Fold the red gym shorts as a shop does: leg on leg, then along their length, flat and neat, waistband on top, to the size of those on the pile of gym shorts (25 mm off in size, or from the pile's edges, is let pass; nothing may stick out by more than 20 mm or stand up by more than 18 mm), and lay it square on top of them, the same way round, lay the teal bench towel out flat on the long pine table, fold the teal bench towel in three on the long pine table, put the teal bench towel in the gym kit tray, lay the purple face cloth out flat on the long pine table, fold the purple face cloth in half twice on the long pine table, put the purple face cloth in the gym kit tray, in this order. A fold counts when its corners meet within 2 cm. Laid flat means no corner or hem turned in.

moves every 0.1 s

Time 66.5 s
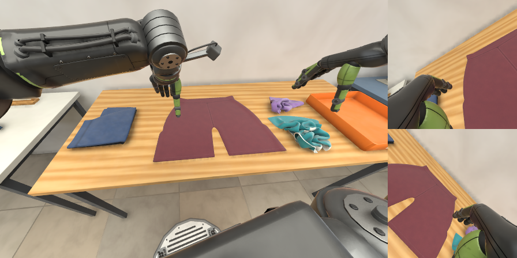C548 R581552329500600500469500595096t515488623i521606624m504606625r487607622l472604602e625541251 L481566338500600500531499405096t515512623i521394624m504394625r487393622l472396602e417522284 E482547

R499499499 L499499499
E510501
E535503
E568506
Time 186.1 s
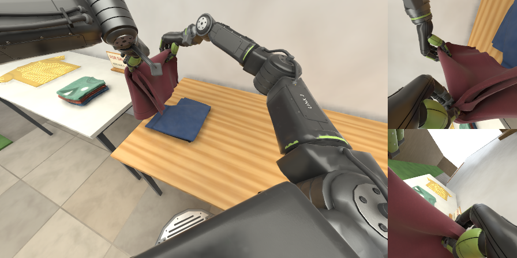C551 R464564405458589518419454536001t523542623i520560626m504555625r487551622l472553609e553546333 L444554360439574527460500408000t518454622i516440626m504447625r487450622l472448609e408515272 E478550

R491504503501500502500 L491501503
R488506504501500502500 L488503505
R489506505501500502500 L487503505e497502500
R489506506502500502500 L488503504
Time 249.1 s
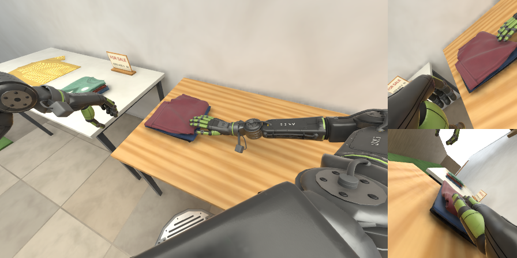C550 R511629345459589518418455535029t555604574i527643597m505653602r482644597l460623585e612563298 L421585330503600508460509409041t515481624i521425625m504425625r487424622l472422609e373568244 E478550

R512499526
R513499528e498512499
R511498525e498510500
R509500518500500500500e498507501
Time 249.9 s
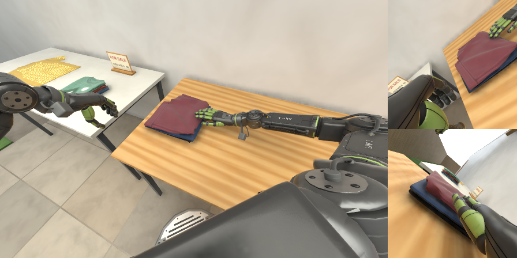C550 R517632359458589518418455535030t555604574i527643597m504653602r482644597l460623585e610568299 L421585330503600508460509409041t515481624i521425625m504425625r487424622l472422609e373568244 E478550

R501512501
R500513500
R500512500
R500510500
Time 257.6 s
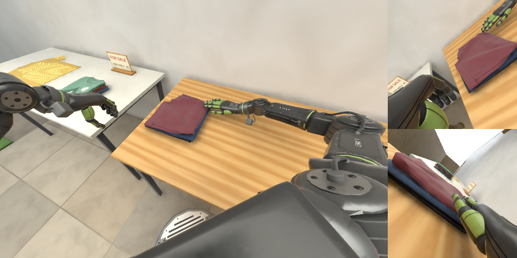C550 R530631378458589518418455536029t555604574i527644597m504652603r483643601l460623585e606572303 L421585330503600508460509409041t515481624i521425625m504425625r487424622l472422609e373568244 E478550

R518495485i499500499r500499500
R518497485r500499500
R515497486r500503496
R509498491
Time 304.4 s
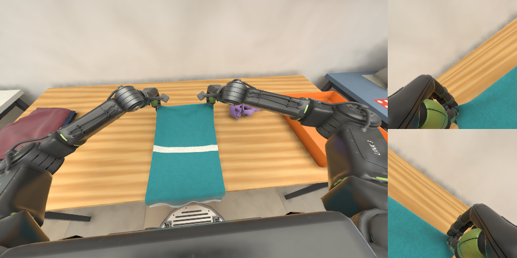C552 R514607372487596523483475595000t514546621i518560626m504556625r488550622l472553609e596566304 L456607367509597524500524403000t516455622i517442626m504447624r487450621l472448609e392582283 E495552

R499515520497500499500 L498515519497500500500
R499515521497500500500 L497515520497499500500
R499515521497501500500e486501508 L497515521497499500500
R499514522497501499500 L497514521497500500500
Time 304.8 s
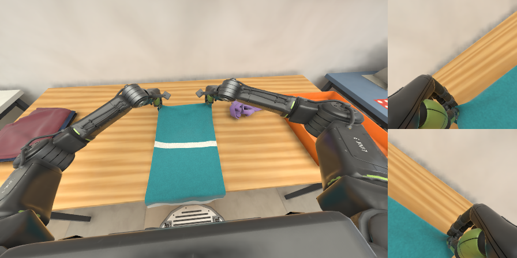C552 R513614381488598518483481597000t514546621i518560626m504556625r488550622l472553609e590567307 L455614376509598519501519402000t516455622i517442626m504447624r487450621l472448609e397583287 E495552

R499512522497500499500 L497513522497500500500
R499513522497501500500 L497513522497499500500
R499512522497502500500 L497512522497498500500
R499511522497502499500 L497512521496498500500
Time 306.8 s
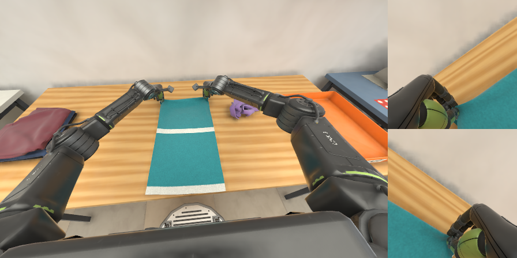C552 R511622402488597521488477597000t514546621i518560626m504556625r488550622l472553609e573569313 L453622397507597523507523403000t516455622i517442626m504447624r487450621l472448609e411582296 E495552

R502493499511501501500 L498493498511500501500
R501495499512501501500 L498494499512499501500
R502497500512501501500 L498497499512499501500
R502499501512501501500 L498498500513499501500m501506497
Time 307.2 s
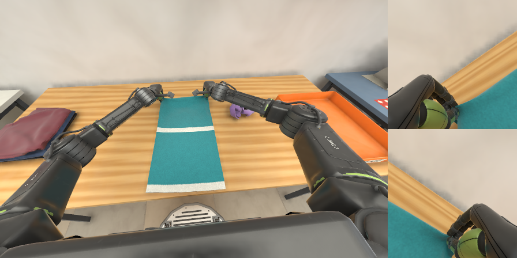C552 R511620403487592538490461592000t514546621i518560626m504556625r488550622l472553609e577573311 L453620398506592539507539408000t516455622i517442626m504447624r487450621l472448609e408586292 E495552

R502499502513500501500 L498499500513500501500
R502499502514500501500 L498500501513500502500
R501500502514500501500 L498500502514499502500
R502500503514501502500 L498500502514499501500
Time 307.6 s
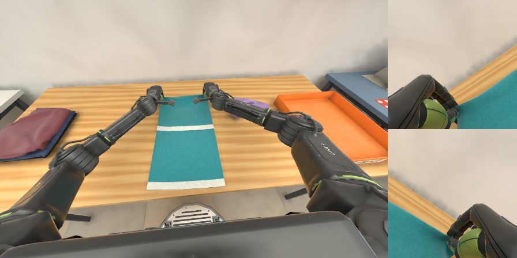C552 R511620405485583554490444582000t514546621i518560626m504556626r488550622l472553609e578581308 L453620399504583556506556417000t517455622i517441626m504447624r487450621l472448609e408593288 E495552

R502501503514501502500 L498501501514500501500
R501502502513500501500e496519492 L498502500514500501500
R501506500510500501500 L498507499510500501500
R502510499 L498511498
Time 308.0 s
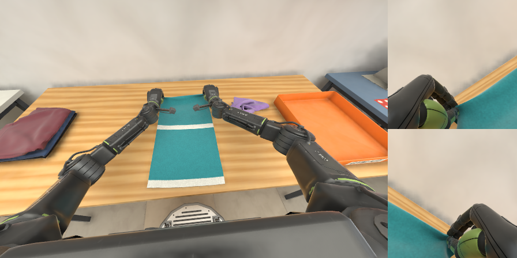C552 R510623407483573566492432573000t514546621i518560626m504556626r488550622l472553609e577589305 L453623400504573568505568427000t517455622i517441626m504447624r487450621l472448609e411601284 E495552

R502511499497501500500 L498511499497499500500
R502509500491501499500 L498509500491499499500e498488509
R502504500489500499500 L498504500489499499500
R502501500489500499500 L498502500488500499500
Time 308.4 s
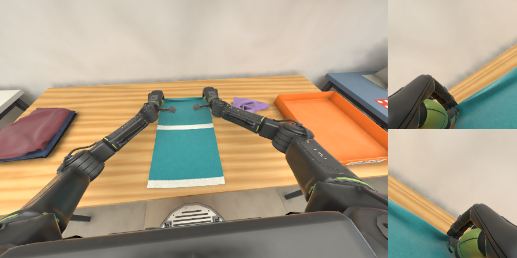C552 R510627406484581557491442581000t514546621i518560626m504556626r488550622l472553609e575587306 L453627400504581559506559419000t517455622i517441626m504447624r487450621l472448609e411598286 E495552

R502499501489501499500 L498500500488500499500
R501498501489501499500 L498498501489499499500
R502498501490500498500 L498498501490499500500
R502498501491500499500e495482509 L498498501491500500500
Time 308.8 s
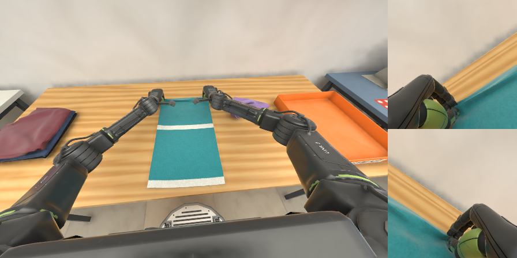C552 R510628407486589544490455589000t514546621i518560626m504556626r488550622l472553609e574581309 L453627401505589546507546411000t517455622i517441626m504447624r487450621l472448609e411592290 E495552

R502498502492501499500 L498498501491500499500
R502497501493501499500 L498498500492500499500
R502497500495500499500
hold
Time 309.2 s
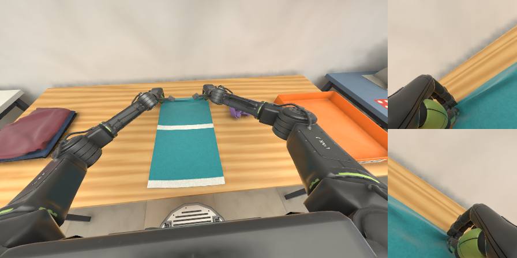C552 R510628407487592536489463592000t514546621i518560626m504556625r488550622l472553609e572576312 L453628401506592538506538408000t517455622i517441626m504447624r487450621l472448609e412588293 E495552

hold
hold
R502499500498501500500t504521489i502480492r500501500 L498499500497499500500t502478489i503520492m501505498
R502499501496501500500t503509496i502487495m500495497r500504500l500503500 L498499501495499500500t500490496i503513496m500501500r500496500l500496500
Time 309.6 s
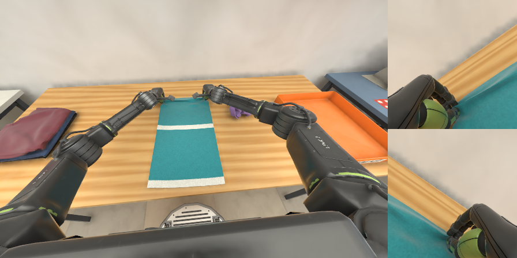C552 R511628407487593534490465593000t515546621i519560626m504556626r488550622l472553609e572575312 L453628401506593536507535407000t519455622i521441626m504447624r487450621l472448609e412587294 E495552

R501498502495501499500t501495501i502495498m500500499r500507500l500507500 L499499501495500500500t498504501i502504499m500496501r500492500l500495500
R500498501495500499500t500488503i502500500m500504500r500507499l500507500 L500499501495500500500t496511502i499499499m500493501l500491500
R500498501494500499500t500487503i501500499m501505500r500507500l500507500 L500499501494500499500t495513502i499499499m500492501r500492500l501494500
R500498501495500500500t499486502i501503499m500506500r500507500l500506500 L500498501494500499500t496514502i500497499m500491501r500494500l500493500
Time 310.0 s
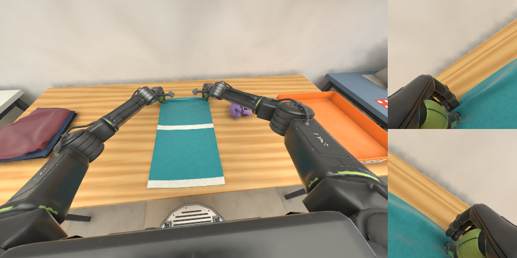C552 R511628408489596526490473596010t515535624i521560625m504560625r488559621l472561609e569573314 L452628402507596528507528404009t515464624i521441625m504440625r487441621l472439609e414584296 E495552

R499498501495500500500t500494501i500503500 L500499501495500500500t497512501m500496500
R500499501495500500500t500496500i500504500m500504500r500505500l500505500 L500500501495500500500t498512501i500496500m500496500r500495500l500494500
R499499501495500499500t500498500 L500500501495500500500m500499500
R499499501496500500500t500496500i500504500m500504500r500504500l500505500 L500500501496500500500t499511500i500495500m500497500r500495500l500495500
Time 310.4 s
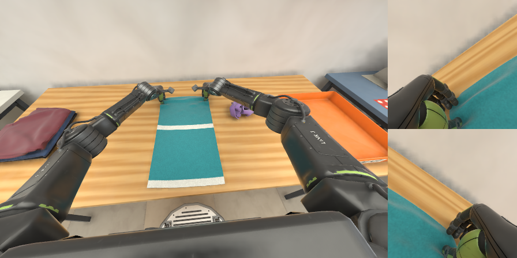C552 R510628409489598519489480597020t515529624i521563625m504565625r487565621l472567609e565571315 L452628403507598521507520402021t514472624i521436625m504436625r487435621l472433609e417582298 E495552

R499498502497500500500t500496500 L500501501497500500500t500510500l500497500
R500498503498500500500t500495500i500505500m500504500r500505500l500504500 L500501501497500499500t500511500i500495500m500495500r500496500l500496500
R499499502498500499500t500495500 L500501502t501509501
R500499502498500499500t500496500i500505500m500504500r500505500l500504500 L500501502498500500500t501510501i500495500m500495500r500496500l500496500
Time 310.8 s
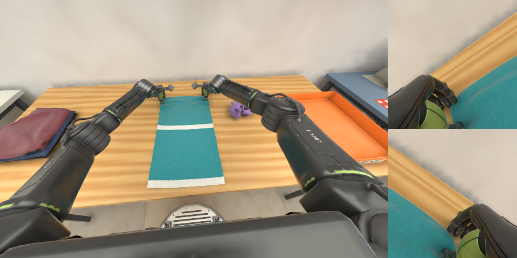C552 R510628410490598515489484598029t515524624i521568625m504569625r487570621l472571609e562570316 L452628404508598517507517402033t514480624i521431625m504431625r487431621l472429609e420580300 E495552

R500499502498500500500t500497500m500503500r500503500 L500501502497500500500t501508501i500497500l500497500
R500499502497500500500t500495500i500505500m500505500r500504500l500505500 L500502502497500500500t501509500i500495500m500496500r500495500l500495500
R500498502497500500500t500495500 L500502501498500500500i500497500
R499498501498500500500t500494500i500504500m500504500r500504500l501504500 L501502500498500500500t501507500i500496500m500496500r500496500l500496500
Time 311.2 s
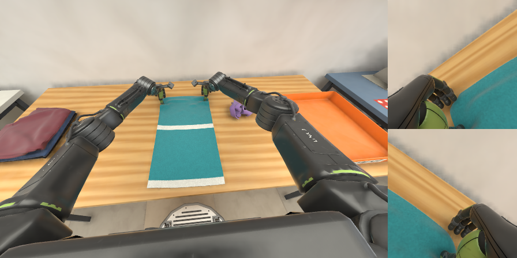C552 R510628411490599511489488599039t515520624i521574625m504574625r487574622l472576609e558570316 L452628405508599513507512401043t514484624i521427625m504427625r487426621l472424609e423578302 E495552

R500498500499500500500t500496500 L500501499498500500500i500498500
R500497500499500500500t500499500 L500500499t502505501
R500495499l500501500 L500498499t501503501
R500493498m500501500 L500495498500499500500t500497501i500502500m500501500r500506500l500506500
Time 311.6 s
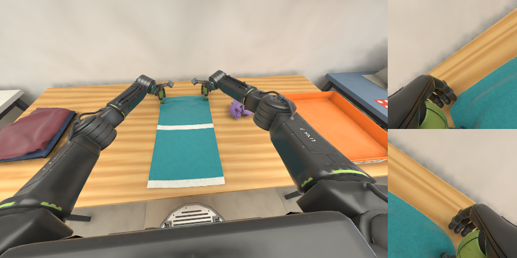C552 R510627412490599510489489599043t515518624i521575625m504575625r487576622l473578609e556569316 L452627405508599511507511401048t516488624i521425625m504424625r487424621l472422609e425576303 E495552

R501490498500500499500 L500491498t500490500i500504500m500502500
R501488498i500501500l500501500 L500488498t500487498i500505499m500503499
R501487498500500500500 L500486498t500498500i500497500m500499500r500495500l500495500
R501487498 L500486498
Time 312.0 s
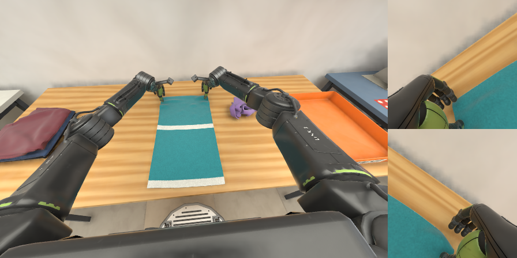C552 R511623412490599510489489599044t515518624i521576625m504576625r487576622l473579609e557567317 L452623405507599511508510401037t515478624i521427625m504426625r487427621l472425610e424575303 E495552

R501487497 L499486498e497492502
R501486496e505492500 L499486497
R502485494e507491501 L498485495m500499500
R502484493e508491501 L499484493
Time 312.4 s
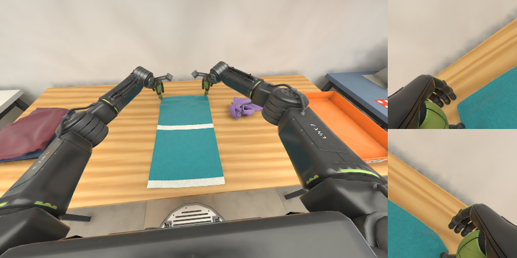C552 R511617410490599510489489599044t515518624i521576625m504576625r487576622l473579609e561564317 L451617404507599511508511401043t515482625i521424625m504424625r487424621l472422610e421573303 E495552

R503484492 L498483493
R502484493 L499483493
R502488495 L499488495
hold
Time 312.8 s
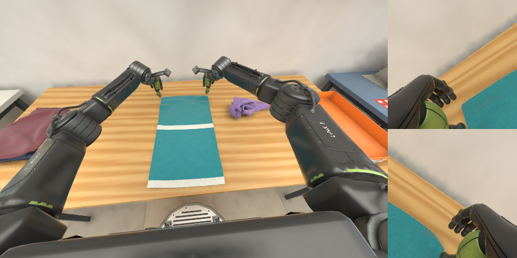C552 R512612409490599510489489599044t515518624i521576625m504576625r487576622l473579609e565560317 L451612402507599511508511401043t515482625i521424625m504424625r487424621l472422610e417571302 E495552

hold
hold
hold
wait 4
R499501490499502500500t500498500i500502500m500502500r500502500l500502500
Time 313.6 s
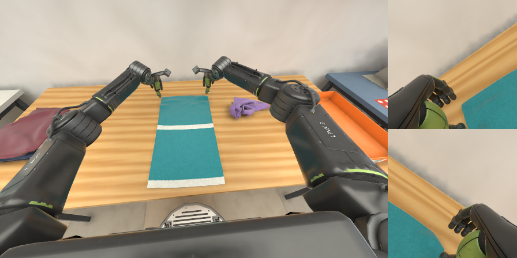C552 R512612409490599510489489599044t515518624i521576625m504576625r487576622l473579609e565560317 L451612402508599511508510401043t515482625i521424625m504424625r487424621l472422610e417571302 E495552

R498503481498505500500t500496500i500504500m500504500r500505500l500504500
R497505476498506499500t500496500
R497506474498507499500t500494500i500505500m500505500r500506500l500505500
R497509475497508499500
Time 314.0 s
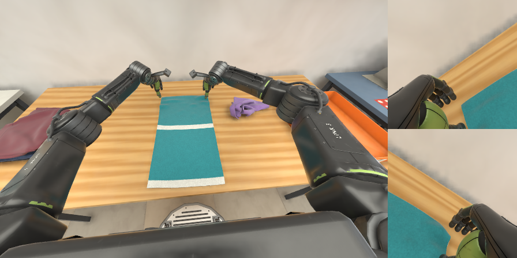C552 R511614400492599508498492600052t515514624i521580625m504580625r487581622l473583609e570561316 L451612402508599511508510401043t515482625i521424625m504424625r487424621l472422610e417571302 E495552

R498510477497509499500t500495500i500505500m500505500r500505500l500505500
R497512482497509498500t500496500i500504500m500504500l501501500
R498512487497508498500t500496500m500504500r500503500l500503500
R498513493497506499500t500498500i500502500m500502500e490504502
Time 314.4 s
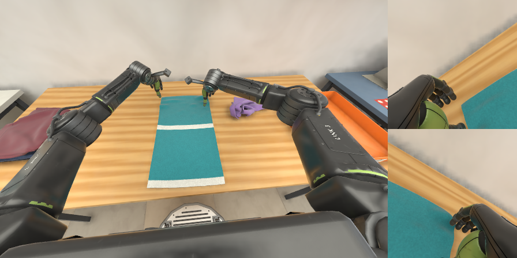C552 R510619392495600505511496599063t515508624i521585625m504586625r487586622l473587609e571563315 L451612402508599511508510401043t515482625i521424625m504424625r487424621l472422610e417571302 E495552

R500514497e492503502
R501514498499501500500
R500514498
R500512499
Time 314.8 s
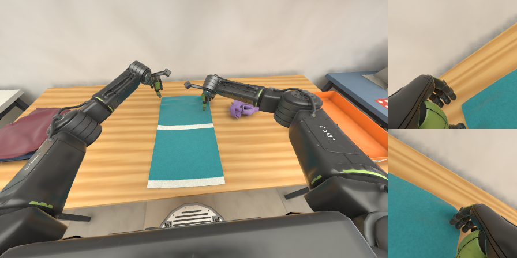C552 R510626391495600503514498599064t515507624i521586625m504586625r487587622l472589609e569565315 L451612402508599511508510401043t515482625i521424625m504424625r487424621l472422610e417571302 E495552

R500510499
R500505499
hold
hold
